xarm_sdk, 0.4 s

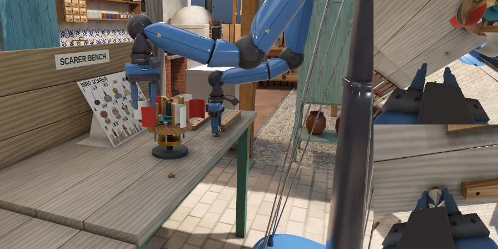R 412 -160 32, 0 0 -100, -14 -99 0, 38. L 577 312 245, 0 0 -100, -84 -54 0, 44. Base. Camera 241 1270 464, 20 -94 -27, -98 -20 -2
right.set_servo_cartesian([412.1, -160.0, 31.9, 179.9, 0.1, -8.1])
right.set_gripper_position(346)
left.set_servo_cartesian([576.6, 312.2, 244.6, -180.0, -0.3, -57.3])
left.set_gripper_position(397)
base.move(0.0, 0.0, 0.0)

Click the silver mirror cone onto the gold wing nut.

right.set_servo_cartesian([411.0, -160.7, 47.4, 179.8, 0.1, -8.1])
right.set_gripper_position(250)
left.set_servo_cartesian([576.6, 311.7, 244.8, -179.9, -0.2, -57.3])
base.move(-0.1, -0.2, 0.0)
